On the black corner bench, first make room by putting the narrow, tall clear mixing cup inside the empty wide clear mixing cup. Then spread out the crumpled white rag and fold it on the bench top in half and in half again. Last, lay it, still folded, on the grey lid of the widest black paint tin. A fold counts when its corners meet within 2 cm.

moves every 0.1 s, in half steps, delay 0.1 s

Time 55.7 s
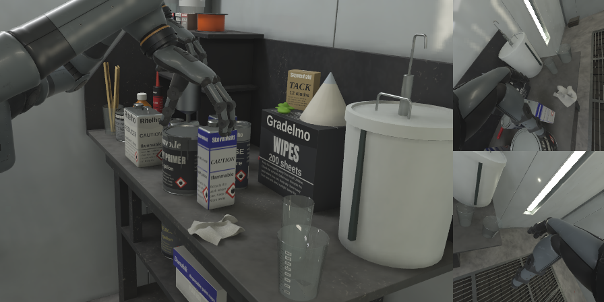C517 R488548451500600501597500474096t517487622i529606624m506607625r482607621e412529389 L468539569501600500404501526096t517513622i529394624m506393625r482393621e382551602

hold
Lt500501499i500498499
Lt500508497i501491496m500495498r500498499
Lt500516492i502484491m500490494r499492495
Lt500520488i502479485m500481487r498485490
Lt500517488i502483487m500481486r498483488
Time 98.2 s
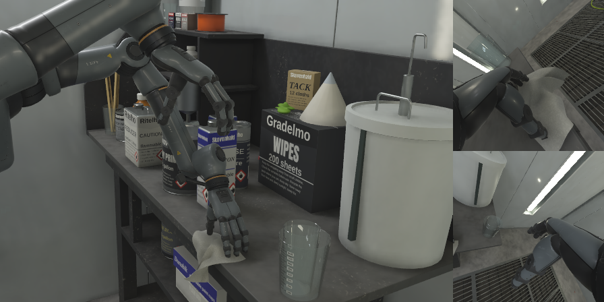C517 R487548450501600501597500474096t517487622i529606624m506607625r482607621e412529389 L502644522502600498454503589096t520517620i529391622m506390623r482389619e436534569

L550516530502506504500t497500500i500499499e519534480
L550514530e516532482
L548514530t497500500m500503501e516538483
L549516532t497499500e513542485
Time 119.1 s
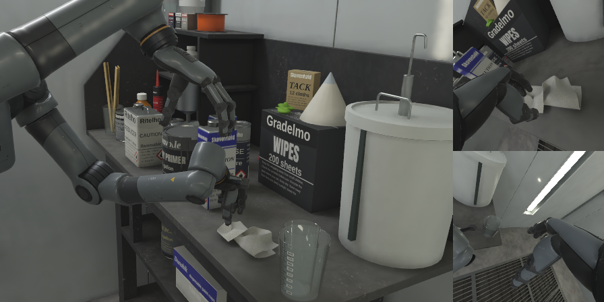C517 R488548450500600501597500474096t517487622i529606623m506607625r482607621e412529389 L507624522505599512464514408040t516482624i526425624m506425624r487459567e419609529

L500500500
hold
L501500502498498501500t500502500i500498500m500498500
L507506510496490502500t500507500i501493500m500492500
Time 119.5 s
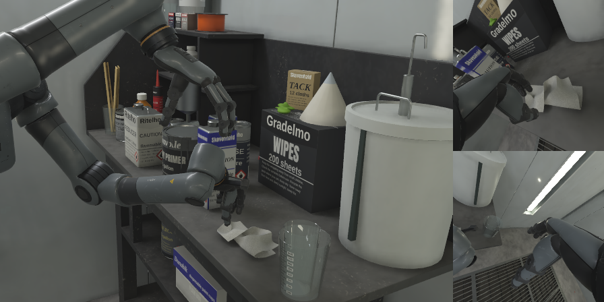C517 R488548450500600501597500474096t517487622i529606623m506607625r482607621e412529389 L507624522505599513466514407040t516482624i526425624m506425624r487459567e418609528

L513512518496480502500t500512500i501488500m500488500
L517514525495474503500
L520514528492474502500
L520514528493474499500
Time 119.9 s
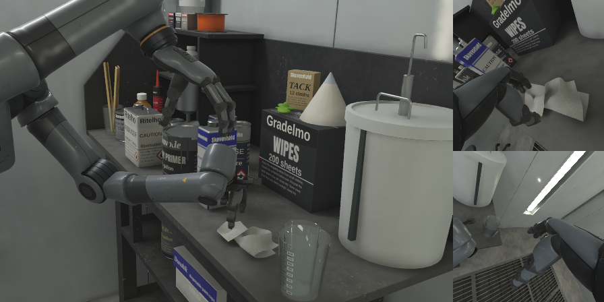C517 R488548450500600501597500474096t517487622i529606623m506607625r482607621e412529389 L510627526502600509480510402062t516492624i527413625m506414624r487459567e422607526

L520514528493472499500
L519514526494472501500
L517516525494474501500
L515520522494476501500
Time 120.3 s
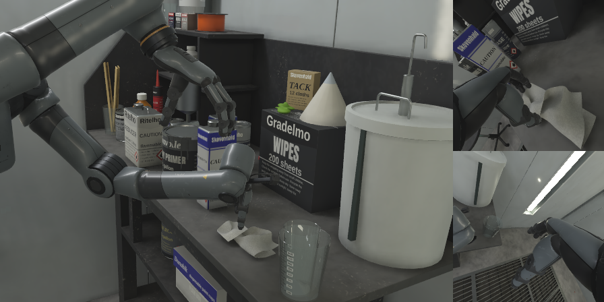C517 R488548450500600501597500474096t517487622i529606623m506607625r482607621e412529389 L514630532500600504501504400064t516494624i527413624m506413624r487459567e427602524

L513524518496480500500
L509528514497488499500
L504532509
L502536504
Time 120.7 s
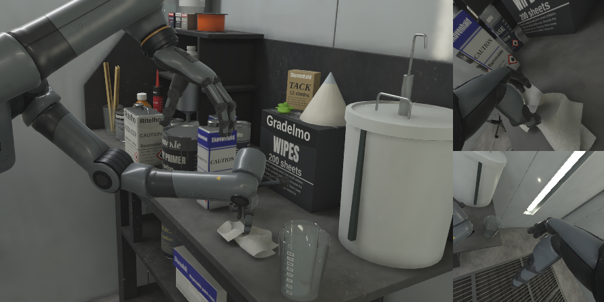C517 R488548450500600501597500474096t517487622i529606623m506607625r482607621e412529389 L517636535500600501513501401064t516494624i527413624m506413624r487459567e431598522

L500536500
L499534498
L497528499t500501500m500499500
L487516491500506500500
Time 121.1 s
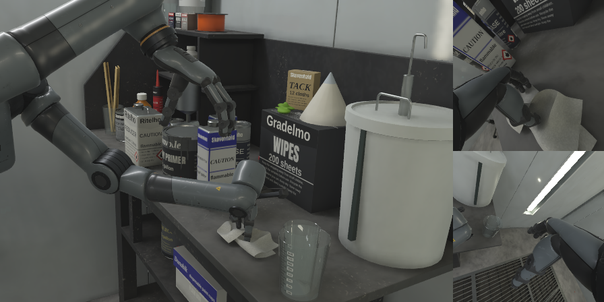C517 R488548450500600501597500474096t517487622i529606623m506607625r482607621e412529389 L517643535500600501513501401065t516494624i527413624m506413624r487459567e431598522

L473510480500512500500i500499500
L465510473501516502500t500501500
L463510469501518502500t499502500m500499501
L462510467501518502500t499502500e460532508
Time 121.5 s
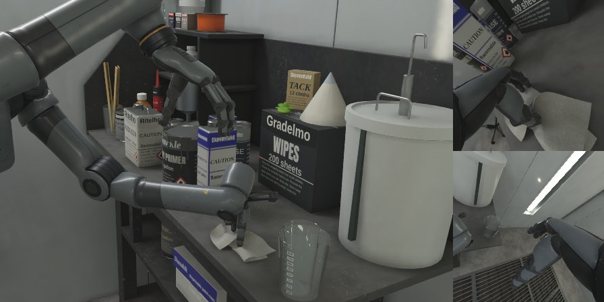C517 R488548450500600501597500474096t517487622i529606623m506607625r482607621e412529389 L512643531501600500504500400066t518494624i527412624m506412624r487459567e425604522

L462510467502516504500i500499500m500499501e462528509
L464510471502516504500t499502500e464526504
L468510475499514503500
L480510485499508503500
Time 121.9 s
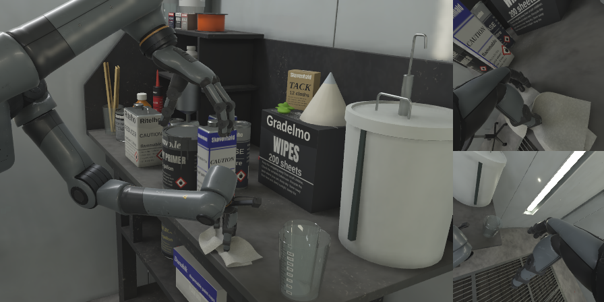C517 R488548450500600501597500474096t517487622i529606623m506607625r482607621e412529389 L505643525501600501492501400068t517495624i527411625m506410625r487459567e417610524

L490510494501504502500
R503500501 Lt499502500
Lm500502500
L497508499t498504500i500498500m500499500
L497488499t498504500i500497500
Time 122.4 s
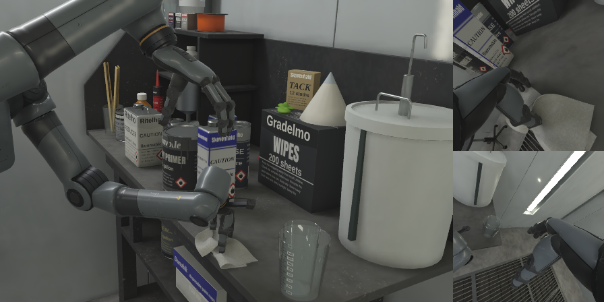C517 R488548450500600501597500474096t517487622i529606623m506607625r482607621e412529389 L503643524501600501489501401069t517496624i527411625m506410625r487459567e415612524

L497466499t499499500i500503500m500502500
L497450499t501491500i499506500m500505500
L492450497504504498500t501489500
L488464493511512495500t501496500i499505500m500505500
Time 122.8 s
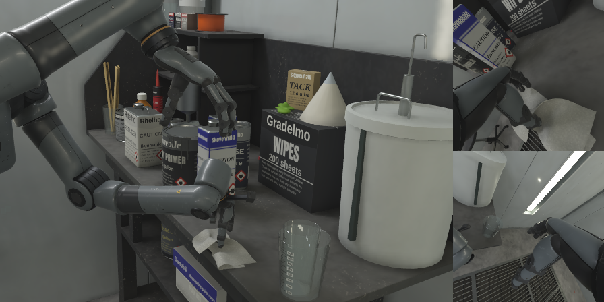C517 R488548450500600501597500474096t517487622i529606623m506607625r482607621e412529389 L503637523500600501489501401067t516496624i527413625m506411625r487459567e416611524

L484480490518520491500t500496500i500504500m500505500
L481490489521526488500t500496500m500503500r500500499
L479496488522526490500t501480497i499510499m500509498r500500497
L477498489522526490500t500499500i500501500m500502500r500501500
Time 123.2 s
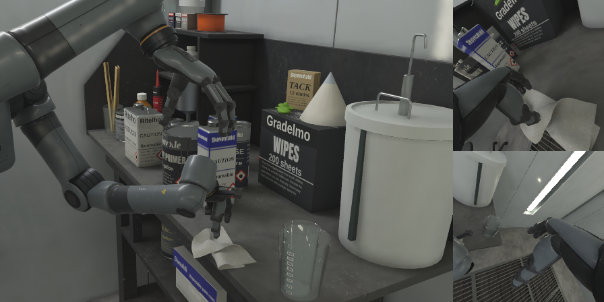C517 R488548450500600501597500474096t517487622i529606623m506607625r482607621e412529389 L500632522507599512476514404054t517488624i527418625m506417625r487459567e411614527

L477498489521526488500r500500501
L476498487521526488500m500497501
L476498487522526490500e459514526
L476498487522526490500e453516518
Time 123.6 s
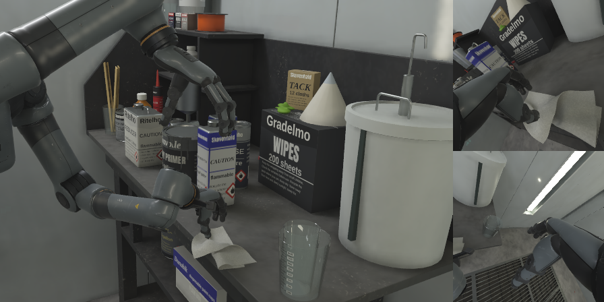C517 R488548450500600501597500474096t517487622i529606623m506607625r482607621e412529389 L495631519520595526460532414050t517486624i527420625m506420625r487460567e404617534

L476498487523526487500e457512525
L477498489523526487500
L477498489522526490500
L478498491522526490500
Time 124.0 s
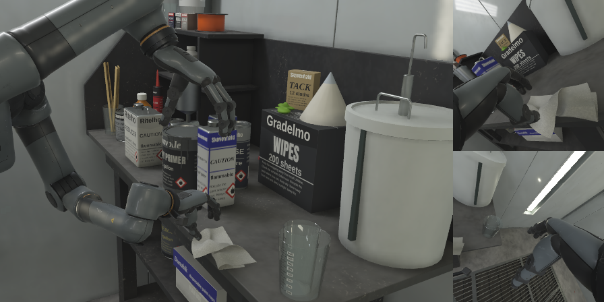C517 R488548450500600501597500474096t517487622i529606623m506607625r482607621e412529389 L490630517534587536448549431052t517487624i527419625m506419625r487460567e395620540

L478500491519524489500
L486500493512516492500
hold
L500500500500500500500
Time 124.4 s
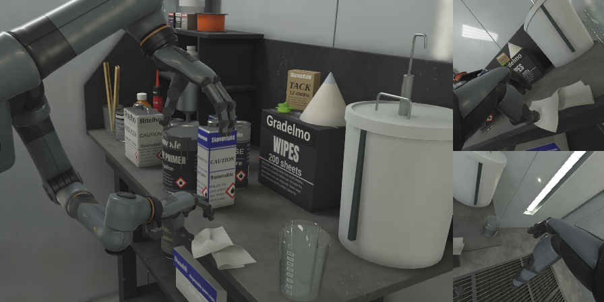C517 R488548451500600501597500474096t517487622i529606623m506607625r482607621e412529389 L487630515546579541441562447052t517487624i527419625m506419625r487460567e390619549

hold
L500502500t500501500i500499500m500499500
L491510495509500491500
L481520489517500481500
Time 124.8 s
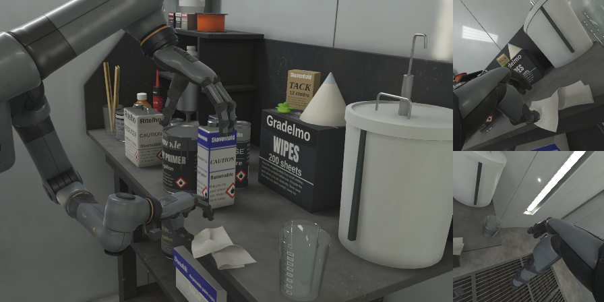C517 R488548450500600501597500474096t517487622i529606623m506607625r482607621e412529389 L487630515546579541441562448052t517487624i527419625m506419625r487460567e390619549

L477528484523500474500
L479530484523500474500
L482534486523500474500
L486534489523500474500
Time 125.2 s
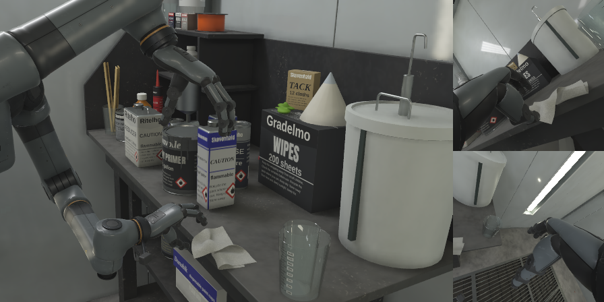C517 R488548450500600501597500474096t517487622i529606623m506607625r482607621e412529389 L483634513558563552453578458053t517488624i527418625m506418625r487460567e389619549

L489536492523500474500
L490538494523500474500e501508469
L496536497524500475500e497510461
L503534501522500476500e503506461
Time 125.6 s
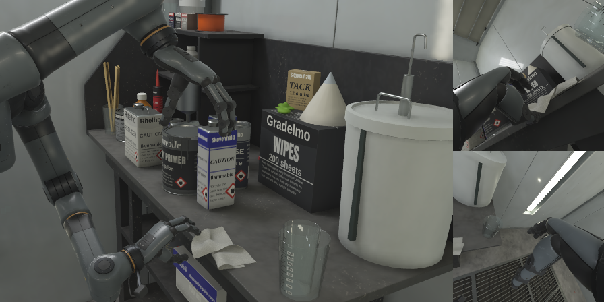C517 R488548450500600501597500474096t517487622i529606623m506607625r482607621e412529389 L481642511569539561471592473053t517488624i527418625m506418625r487460567e390620544

L513526509515500484500
L523516520
L529506524
L526502523
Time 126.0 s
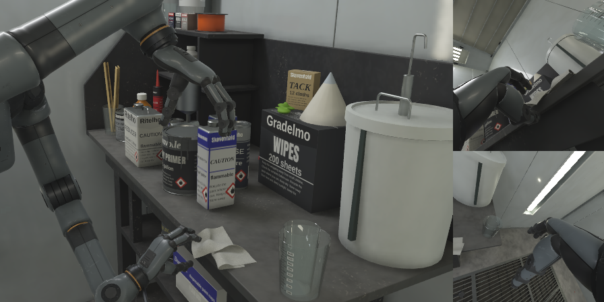C517 R488548450500600501597500474096t517487622i529606623m506607625r482607621e412529389 L483647513572524565482597484053t517488624i527418625m506418625r487460567e393620539

L516500515
hold
hold
L500500500
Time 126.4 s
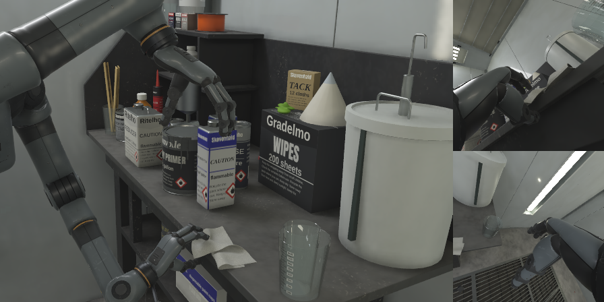C517 R488548451500600501597500474096t517487622i529606623m506607625r482607621e412529389 L487647516572524565482597484053t517488624i527418625m506418625r487460567e394620540

L500500500t500498500i500502500m500502500
L499500498t500495500i500505500m500505500
L497500493m500505500
Lt500495500i500505500m500505500
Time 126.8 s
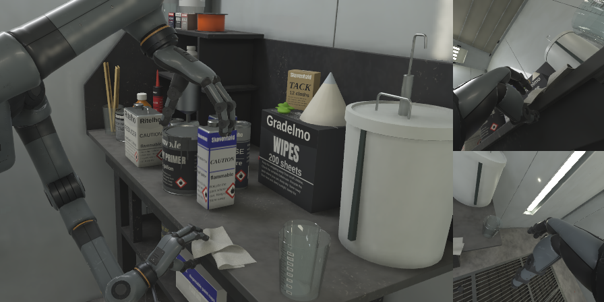C517 R488548450500600501597500474096t517487622i529606623m506607625r482607621e412529389 L487647516572525565482597484048t517485624i526421625m506421625r487460567e394620540

Lt500496500i500505500m500505500
Lt500496500i500505500m500505500
L500498500t500496500i500505500m500505500
L504482505491498509500t500496500i500504500m500505500
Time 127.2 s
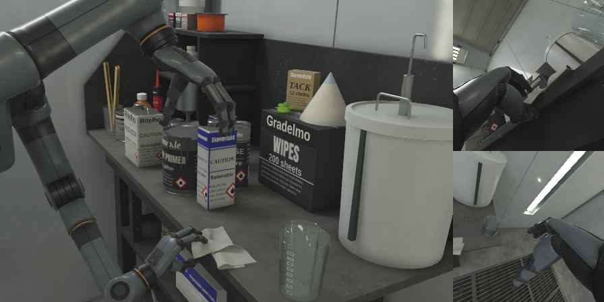C517 R488548450500600501597500474096t517487622i529606623m506607625r482607621e412529389 L487647515572525565482597484037t517481624i526427625m506427625r487460567e394620539

L507464510481494520500t500495500i500504500m500505500
L506458513476492525500t500495500i500504500m500505500
L507460514476492525500t500495500i500504500m500505500
L510466515475490523500t500495500i500504500m500505500
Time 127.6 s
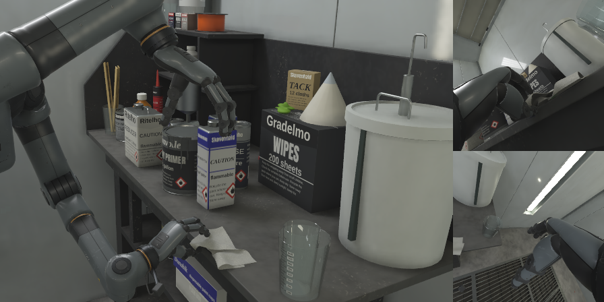C517 R488548450500600501597500474096t517487622i529606623m506607625r482607621e412529389 L488641517565544563469590469026t517475624i525432625m506433625r487460567e391620543

L511470519474488524500t500495500i500505500m500505500
L512474521474486524500t500495500i500505500m500505500
L514476520474486524500t500495500i500505500m500505500
L514478520473486522500t500495500i500505500m500505500
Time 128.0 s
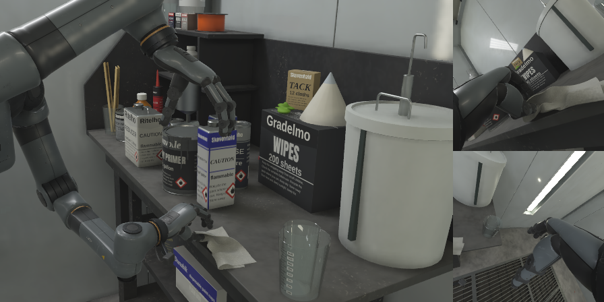C517 R488548450500600501597500474096t517487622i529606623m506607625r482607621e412529389 L490635521549566557458575449014t517469624i525438625m506440625r487460567e389621542

L513480523474484519500t500495500i500505500m500505500
L514482524474484519500t500494500i500505500m500505500
L514486524472484520500t500494500i500505500m500506500
L514488524471484518500t500494500i500505500m500506500
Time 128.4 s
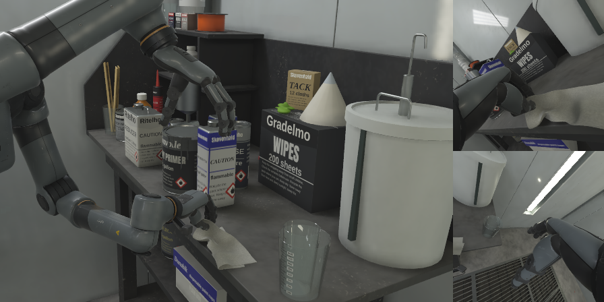C517 R488548450500600501597500474096t517487622i529606623m506607625r482607621e412529389 L492632526532583546454556431002t517463624i524444625m506446625r487460567e391621536

L516492524473484517500t500494500i499506500m500506500
L514494524472486516500t500492499i499507499m500505499
L512496525469486515500t501492498i500505498m500504498
L511500523469486515500t502483495i499509497m500508496r500500498
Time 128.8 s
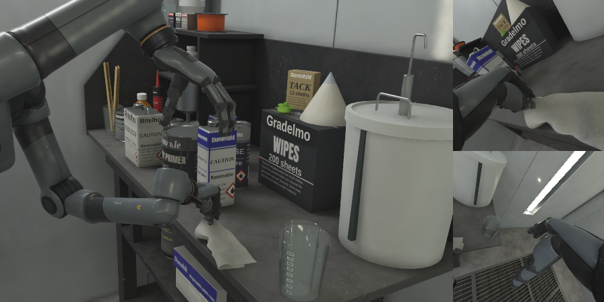C517 R488548450500600501597500474096t517487622i529606623m506607625r482607621e412529389 L495631531516594529457533416000t516463625i524447626m506449626r487460567e396620530

L514504524469484515500t503475491i499512496m500512494r500500497
L514506524468484513500t503472489i499513495m500513493
L512504525468486513500r500500497
L510506526468486513500r500500497e534486497
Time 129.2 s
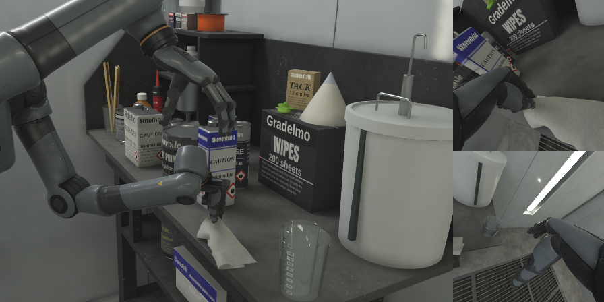C517 R488548450500600501597500474096t517487622i529606623m506607625r482607621e412529389 L497632535504600506466507406000t516462625i524447626m506450626r487459564e403618525

L511508523468488511500t503474490r500500497
L511510523465488510500r500500497
L509512523465488510500r500500497
L509516523467488509500
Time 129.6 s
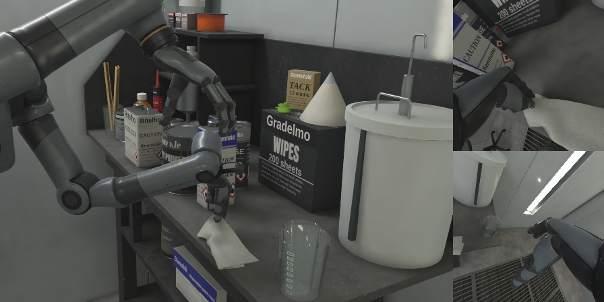C517 R488548450500600501597500474096t517487622i529606623m506607625r482607621e412529389 L499634539495598480475480405000t516461625i524447626m506450626r487459560e410614524

L508522521466490507500r500499497
L507526519468490507500
L506530517469492506500
L503520510479496503500r500499499
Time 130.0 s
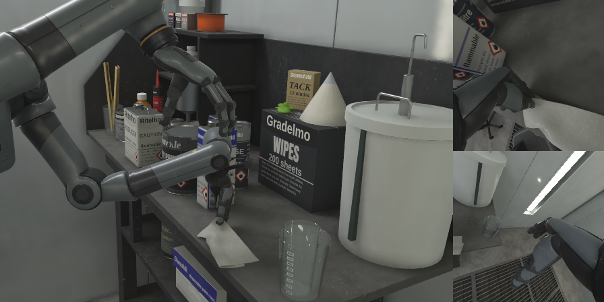C517 R488548450500600501597500474096t517487622i529606623m506607625r482607621e412529389 L501639543492589456484455412000t516461625i524447626m506450626r487459557e415611524

L502508504492498502500
L500500500
Lr500499500
Lt504471488i499516494m500514492
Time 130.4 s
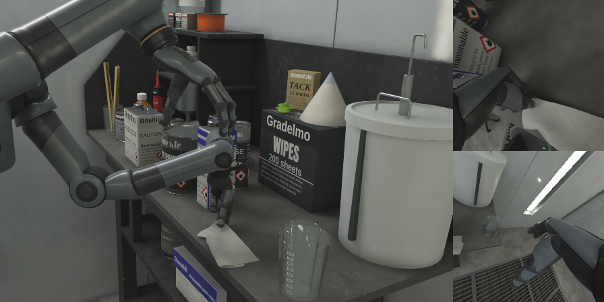C517 R488548450500600501597500474096t517487622i529606623m506607625r482607621e412529389 L501641544492586450486449415000t516461625i524447626m506450626r486458556e417610524

L502500495500508500500t506461480i498522490m500519488
L504500489500518500500t507458477i498524489m500521486
L507500486500524500500t507458477
L505500487500522500500
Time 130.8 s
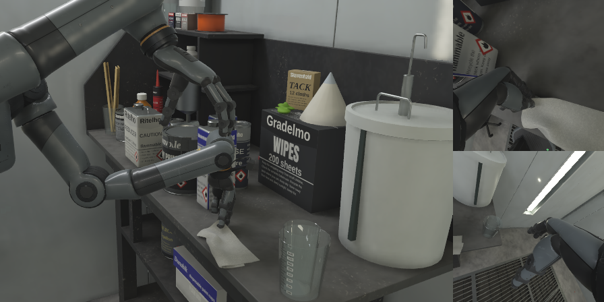C517 R488548450500600501597500474096t517487622i529606623m506607625r482607621e412529389 L502641542487586451478450416000t516460625i524447626m506450626r486457557e417610525

L503498492500514500500t505468484i499516493m500514490r500501502
Lt502490494i500501498m500499496r500501505
Lt501508499i501495498m500487499r500503507
L500500500t501511500i501489499m500486500r500501506
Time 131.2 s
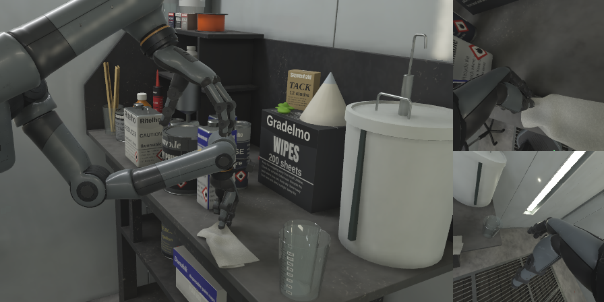C517 R488548450500600501597500474096t517487622i529606623m506607625r482607621e412529389 L502641540483586453472450418000t515460623i524445626m506447625r487458560e417610525

Lt502513500i501489499m500488500r500501505
Lt501507500i501493500m500495500r500500504
Lt500502500
L500498500502500499500i500501500m500501500r500500501
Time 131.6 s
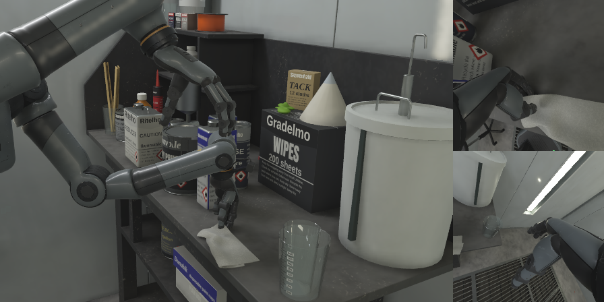C517 R488548450500600501597500474096t517487622i529606623m506607625r482607621e412529389 L502641540483586453472450418020t517471623i525435624m506435624r487460566e417610525

L502484504513500494500
L501466506526500490500m500501500
L499460503532500489500
L496462497534502488500
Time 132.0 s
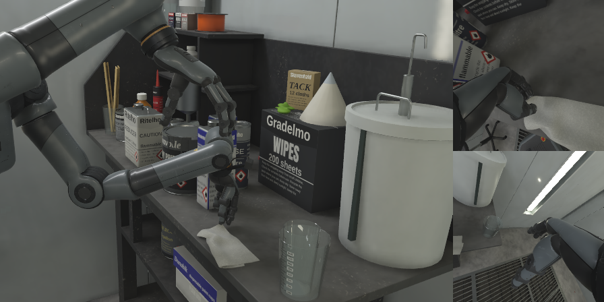C517 R488548451500600501597500474096t517487622i529606623m506607625r482607621e412529389 L503636542488593464469462413019t517471624i525436624m506436624r487459567e416611525

L494470492534506488500
L494476487533508486500
L491482486532510487500
L490486485530510488500
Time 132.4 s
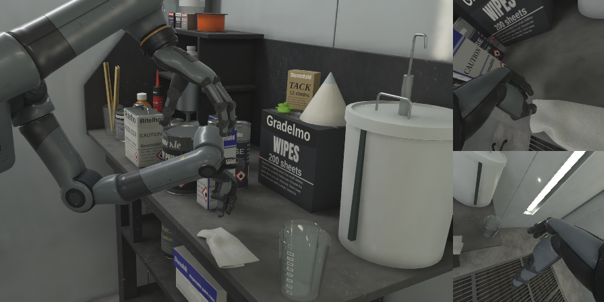C517 R488548450500600501597500474096t517487622i529606623m506607625r482607621e412529389 L502630541496599489463489408019t517471624i525436624m506436624r487459567e412614526

L493492490519506493500
hold
L500500500500502500500
hold
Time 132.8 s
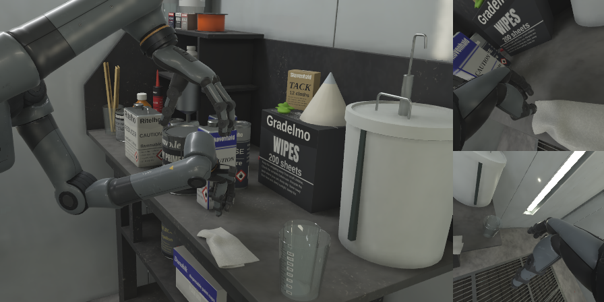C517 R488548450500600501597500474096t517487622i529606623m506607625r482607621e412529389 L501629539500600501459501409019t517471624i525436624m506436624r487459567e408616527

L499502498500500500500t500503500i500497500m500497500
L502502486500496500500t500508500i501492500m500492500
L502504468500494500500t500507500
L505508451500492500500e510494480
